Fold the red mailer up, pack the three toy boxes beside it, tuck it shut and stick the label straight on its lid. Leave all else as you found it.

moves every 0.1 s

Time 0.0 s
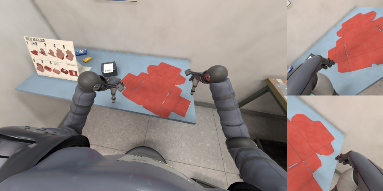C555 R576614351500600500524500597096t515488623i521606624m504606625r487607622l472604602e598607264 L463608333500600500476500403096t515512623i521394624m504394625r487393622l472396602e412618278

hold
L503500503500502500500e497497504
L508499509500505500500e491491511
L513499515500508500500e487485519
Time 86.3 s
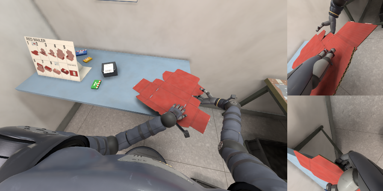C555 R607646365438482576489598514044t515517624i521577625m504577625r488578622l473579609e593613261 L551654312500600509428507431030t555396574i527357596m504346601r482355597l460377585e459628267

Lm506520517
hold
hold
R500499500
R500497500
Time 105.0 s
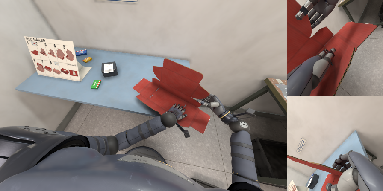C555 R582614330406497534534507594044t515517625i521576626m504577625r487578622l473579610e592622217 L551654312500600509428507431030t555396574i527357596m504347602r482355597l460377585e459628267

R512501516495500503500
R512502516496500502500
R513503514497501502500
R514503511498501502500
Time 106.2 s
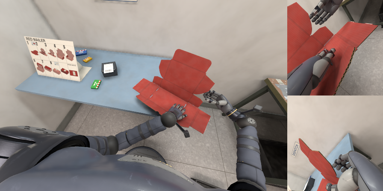C555 R599619335406496535534511593044t515517625i521576626m504577625r487578622l473579610e597620226 L551654312500600509427507431030t555396574i527357596m504347602r482355597l460377585e459628267

R512507489502500499500
R510507489
R507506490501500499500
R506504492 Lm504519517
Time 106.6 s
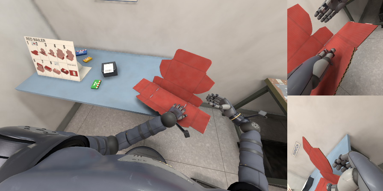C555 R603622330406497535535508593044t515517625i521576626m504577625r487578622l473579610e598620224 L551654312500600509427507431030t555396574i527357596m504347602r482355597l460377585e459628267

R503502496
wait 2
Lm504520518
hold
R501502501 L498509499
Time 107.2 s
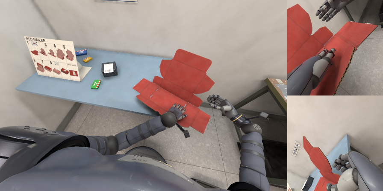C555 R604622329406497535535508593044t515517625i521576626m504577625r487578622l473579610e598620223 L551654312500600509427507431030t555396574i527357596m504346602r482355597l460377585e459628267

R500503501498500500500 L497504500494499506500e505497510
R500505501496500500500 L496497502494498505500e504495517
R499506501495500499500 L495490503494497504500e503494521
R499507500495500499500 L494484504494496503500m500518514e503493523
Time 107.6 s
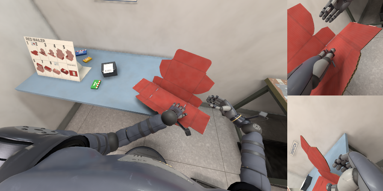C555 R603624329406499535535512593044t515517625i521576626m504577625r487578622l473579610e598619222 L550650313499600506429503429026t555396574i527357596m509354610r482355597l460377585e459627272

R499507500494500499500 L494480506495495502500m500514510e503492525
R500508500494500499500 L494478508m499507505e500490527
R499508501494500500500 L495479508498502500500m497491493e497490526
R499508500494500500500 L495481509498507500500m496484488
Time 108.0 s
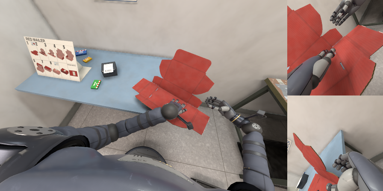C555 R603628329406503535535520592044t515517625i521576626m504577625r487578622l473579610e600618221 L547642315498600502431500427020t555396574i527357596m508366619r482355597l460377585e458624282

R499507500494500499500 L495482511498511500500m497485487
R499508499494500499500 L495483513499513499500m498490491
R499509499493500499500 L495485513499513499500m499493493
R499508500493500499500 L494487515499512499500
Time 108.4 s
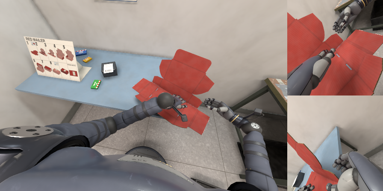C555 R603631329406507534535528589044t515517625i521576626m504577625r487578622l473579610e602617220 L545635320498600501419499441029t555396574i527357596m504349604r482355597l460377585e455620290

R499508500494500499500 L494488517499512500500e490488522
R499507500494500499500 L494490517499512500500e487484527
R499507500494500499500 L494491517499511499500m500500499e486483525
R499506500495500500500 L495493514499510499500
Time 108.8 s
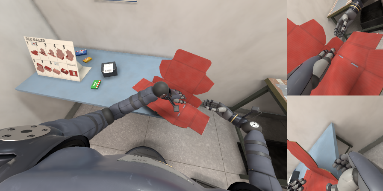C555 R602635329406511533535536587044t515517625i521576626m504577625r487578622l473579610e604615219 L543630327499600500410499456030t555396574i527357596m504346602r482355597l460377585e450614300

R500504499497500500500 L496494512499507499500m500500499
R500503499498500499500 L497497508500504499500
L499499503500502500500
Lm500500501
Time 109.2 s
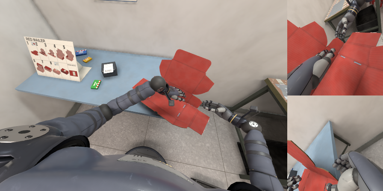C555 R602636329407513533535538585044t515517625i521576626m504577625r487578622l473579610e605615219 L542629331500600499407499463030t555396574i527357596m504347601r482355597l460377585e449612303

L500500500500500500500
hold
hold
hold
R499498499
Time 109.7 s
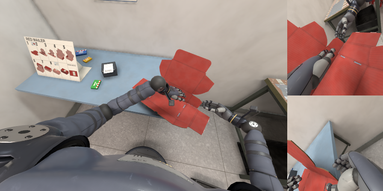C555 R602636329407513533535538585044t515517625i521576626m504577625r487578622l473579610e605615219 L542629331500600499407499463030t555396574i527357596m504346602r482355597l460377585e449612303

hold
hold
hold
Lt502501501i500501502
Lt516514508i498507508m500504503r501501502
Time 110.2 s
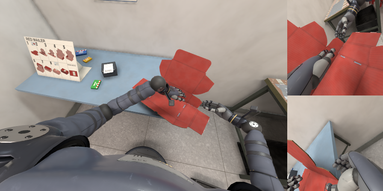C555 R602636328407513533535538585044t515517625i521576626m504577625r487578622l473579610e605615219 L542629331500600499407499463030t556396574i527357597m504346602r482355597l460377585e449612303

Lt522541526i497518517m500514512r502508508l501502503
Lt506570542i495526521m500529519r504521518l504505506
Lt467589543i496526518m500538518r504528519l508511511
Lt445578527m500527511l510516514
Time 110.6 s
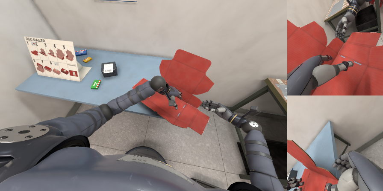C555 R602636328406513533535538585044t515517625i521576626m504577625r487578622l473579610e605615219 L542629331500600499407499463068t568461616i522381618m504375621r486374613l464382591e449612303

Lt454550508i499513506m500516504r502515507l508514511
Lt472525498m500508501r501511504
Lt486510497l502503502
L500500501500501500500
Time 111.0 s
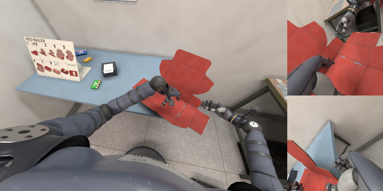C555 R602636328406513533535538585044t515517625i521576626m504577625r487578622l473579610e605615219 L542629331500600499407499463096t518511624i521394624m504392625r487392621l471396602e449612303

L500500503500503500500
L500500507500506500500
L501500511500509500500
L501500513500511499500
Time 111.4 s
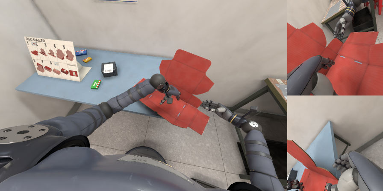C555 R602636328407513533535538585044t515517625i521576626m504577625r487578622l473579610e605615219 L542629333499600499404499471096t515512623i521394624m504393625r488393621l472395602e449610305

L501500515500512499500
L500499515500513499500
L500499515500514499500
L500500515501514499500
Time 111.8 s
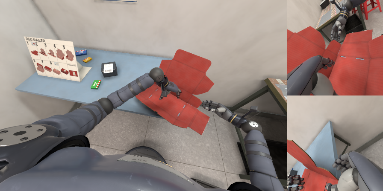C555 R602636328407513533535538585044t515517625i521576626m504577625r487578622l473579610e605615219 L542629340501600499401500490096t515512623i521394624m504393625r488393621l472395602e449606310

L500500514501513500500
L499500514500513500500
L499500513500513499500
L499500513500513499500
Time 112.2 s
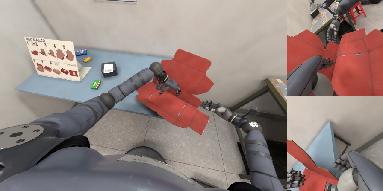C555 R602636328407513533535538585044t515517625i521576626m504577625r487578622l473579610e605615219 L542629346501600500400501510096t515512623i521394624m504393625r488393621l472395602e452602314

L499499512500513500500
L499500512500514500500
L499503511500514499500
L499508511500513499500
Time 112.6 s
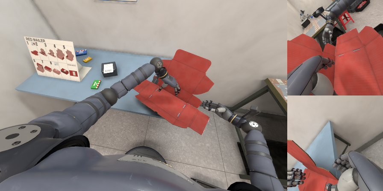C555 R602636328407513533535538585044t515517625i521576626m504577625r487578622l473579610e605615219 L542629351502600499405502530096t515512623i521394624m504393625r488393621l472395602e456597317

L498515511500513500500
L498520511500513500500
L497523510500512499500
L497521509500511499500
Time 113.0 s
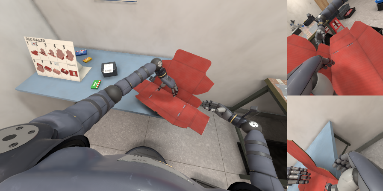C555 R602636328407513533535538585044t515517625i521576626m504577625r487578622l473579610e605615219 L541637355502600499412503547096t515512623i521394624m504393625r488393621l472395602e462593318

L497518506500509500500
L498512504500506500500
L499506502
hold
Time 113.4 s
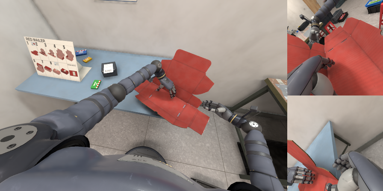C555 R602636328407513533535538585044t515517625i521576626m504577625r487578622l473579610e605615219 L540643357503600498417503555096t515512623i521394624m504393625r488393621l472395602e466591319

hold
hold
L500501500
L500503500
L500506500
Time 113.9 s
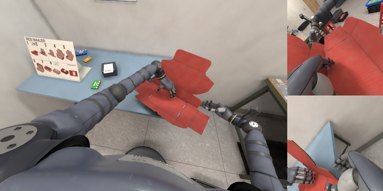C555 R602636328406513533535538585044t515517625i521576626m504577625r487578622l473579610e605615219 L540644357502600498417503555096t515512623i521394624m504393625r488393621l472395602e467591319

L500507499
L500507499
L500507500
L500507500
